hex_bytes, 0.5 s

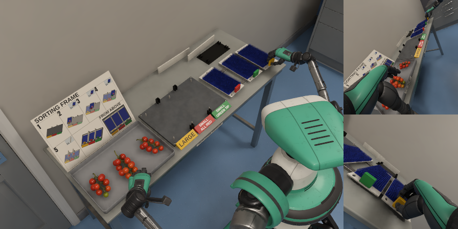R 504 1280 1398, -36 87 33, -65 -49 58, 8, tips 16 38 123, 21 62 125, 4 61 125, -12 60 122, -28 60 109. L -147 1123 552, 1 98 17, -2 17 -98, 96, tips 15 12 123, 21 -106 124, 4 -106 125, -13 -107 122, -28 -104 102. Base. Camera 2189, -4 78 63, 100 5 0

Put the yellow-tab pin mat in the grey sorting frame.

8059026207F97F3806FFF7F18047FF8027F27F88087F37FE800800800800800800800800800800800800000800800800800800800800800800800800800800800800800800800
